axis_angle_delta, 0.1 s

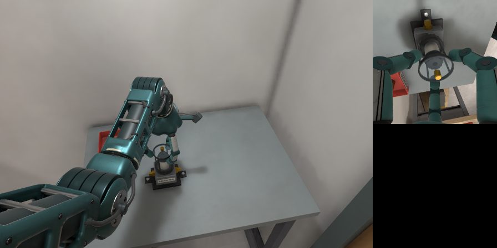R 464 -342 128, -11 14 -98, -61 77 18, 51, tips 0 -33 153, 29 17 153, -29 17 153. Base. Camera 13 -185 716, 63 -33 -71, -47 -88 -1

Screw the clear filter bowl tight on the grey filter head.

position: 0.0 0.1 -0.1; rotation: 0.00 0.00 -1.00 7.3; gripper: 3.3; thumb: 0.0 3.1 -1.6; index: -3.8 -2.2 -2.4; middle: 3.7 -2.2 -2.3
base: 0.0 0.0 0.0
